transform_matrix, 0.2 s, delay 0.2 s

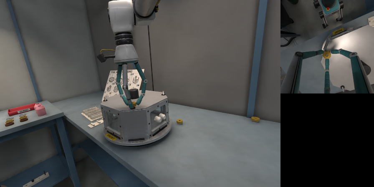R 460 -223 180, 0 0 -100, 80 60 0, 30, tips 0 -22 199, 19 11 199, -18 10 200. Base. Camera 170 -572 328, 67 70 -25, 70 -71 -10
matrix: -0.601 0.800 0.004 0.460 0.800 0.601 0.002 -0.223 -0.001 0.004 -1.000 0.180; gripper: 0.030; thumb: 0.000 -0.022 0.199; index: 0.019 0.011 0.199; middle: -0.018 0.010 0.200
base: 0.000 0.000 0.000

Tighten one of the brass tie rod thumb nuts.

matrix: -0.354 0.935 -0.001 0.460 0.935 0.354 0.000 -0.223 0.000 -0.001 -1.000 0.180; gripper: 0.012; thumb: 0.000 -0.018 0.199; index: 0.013 0.007 0.199; middle: -0.013 0.008 0.198
